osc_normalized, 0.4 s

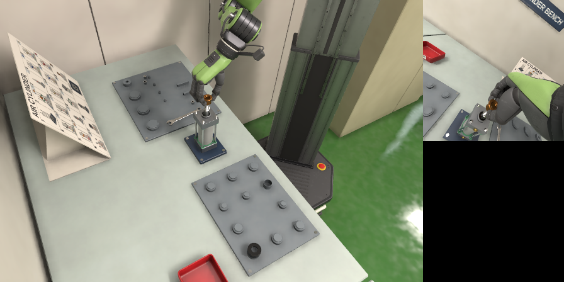R 437 -342 218, 5 -2 -100, 69 -73 5, 16, tips 15 30 124, 23 61 125, 7 61 125, -10 41 61. Base. Camera 1123 -170 881, -62 -14 -77, -26 97 3

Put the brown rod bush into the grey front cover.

[-0.023, -0.009, -0.004, -0.010, 0.013, -0.008, 0.97, 0.000, 0.000, 0.000, 0.000, 0.000, 0.000, 0.000, 0.000, 0.000, 0.000, 0.000, 0.000, 0.000, 0.000, 0.000]
